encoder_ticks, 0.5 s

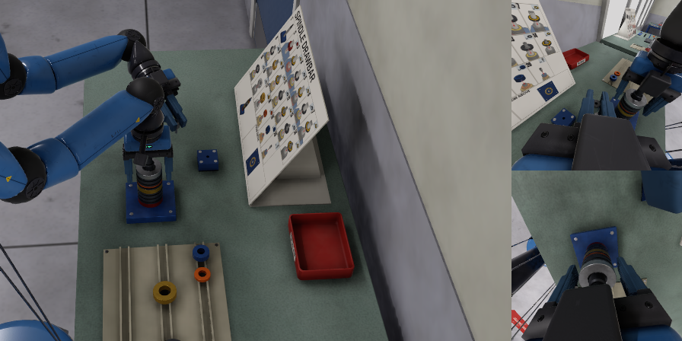R joints -45 29 63 0 -92 -45, 450 160 960, 0 0 -100, 100 1 0, 73. L joints 34 10 76 70 -95 -97, 518 259 1019, 43 -83 -34, -89 -46 0, 14. Torso joints 845. Base. Camera 451 -1014 2175, 14 69 -71, 99 -13 6
1531,2377,2766,2049,1002,1531,73,2435,2158,2910,2841,972,949,14,845,0,0,2048

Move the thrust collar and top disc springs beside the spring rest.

1532,2379,2766,2049,1000,1531,34,2435,2158,2910,2841,972,949,0,845,0,0,2048
